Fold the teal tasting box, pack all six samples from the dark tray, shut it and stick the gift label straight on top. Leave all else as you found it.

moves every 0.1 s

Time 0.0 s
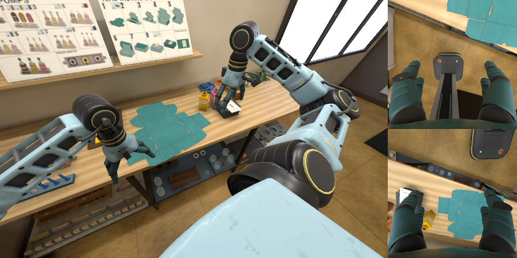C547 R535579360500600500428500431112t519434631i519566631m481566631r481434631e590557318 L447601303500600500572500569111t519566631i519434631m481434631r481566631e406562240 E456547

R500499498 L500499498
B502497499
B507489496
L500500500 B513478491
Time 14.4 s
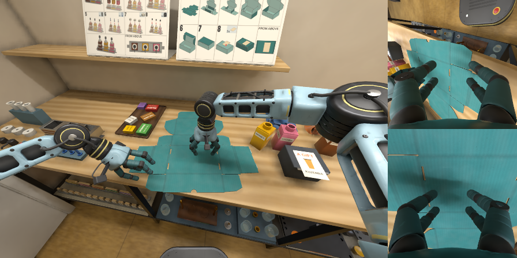C543 R510611335500600500400500499052t519466631i519534631m481534631r481466631e574538297 L455606308562579500421562499057t519537631i519463631m481463631r481537631e373558248 E500543

R502518495500501500500 L503516497
R503525493 L504523495500501500500
R503525493 L504524495
R503518495 L503517496
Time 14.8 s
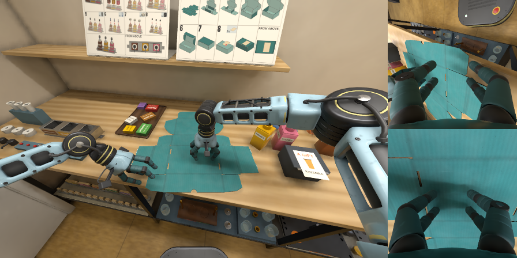C543 R511619333501600500400501500052t519466631i519534631m481534631r481466631e575541298 L456613307562579499421562500057t519537631i519463631m481463631r481537631e374559249 E500543

hold
hold
L500500499
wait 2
R501501499
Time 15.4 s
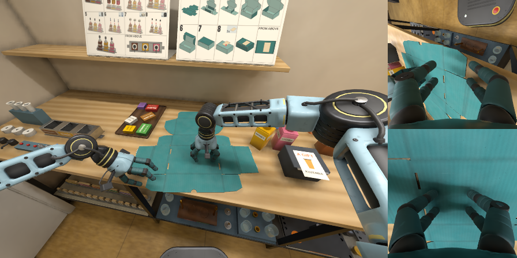C543 R511620333501600500400501500052t519466631i519534631m481534631r481466631e575542298 L456615307562579500421562500057t519537631i519463631m481463631r481537631e374560249 E500543

R501504499
R501507499
R500508499
R501508499
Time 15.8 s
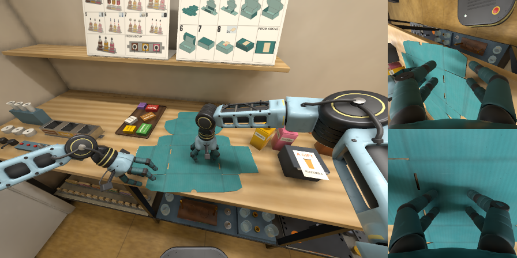C543 R511621333500600500400500500052t519466631i519534631m481534631r481466631e575542299 L455615307562579500421562500057t519537631i519463631m481463631r481537631e374560249 E500543

hold
R501508499
Rt500501500i500501501m500501501
hold
hold
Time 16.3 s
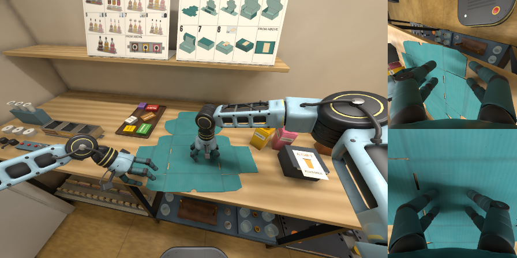C543 R511621334500600500400500500052t519465631i519533631m481533631r481466631e575543299 L455615308562579500421562500057t519537631i519463631m481463631r481537631e374560250 E500543

R501509499 L502504500
R501511499 L504507500501500501500
R501512499i500502501m500502501 L507507500
Rt500502501r500501501 L509504500
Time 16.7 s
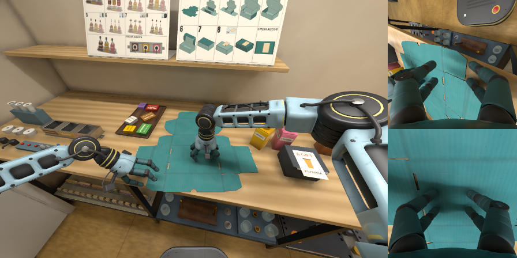C543 R511621334500600500400500500052t519465631i519533631m481533631r481465631e575543300 L457616308561579500421561501057t519536631i519463631m481463631r481537631e374560251 E500543

L511502500
L512501500
L512501501r500501500
Rt500503500 L511501501
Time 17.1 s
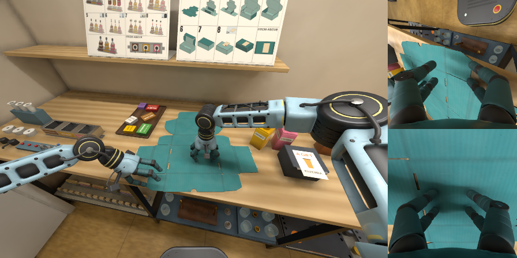C543 R511621334501600500400501500052t519465631i519533631m481533631r481465631e575543300 L460616308560580500420560501057t519537631i519463631m481463631r481537631e375561253 E500543

Ri500503501m500503501 L509501501t500501500r500501500
L507501501
L506498501r500498500
Rm500504501 L506495501t500496500i500505499m500505499r500494500
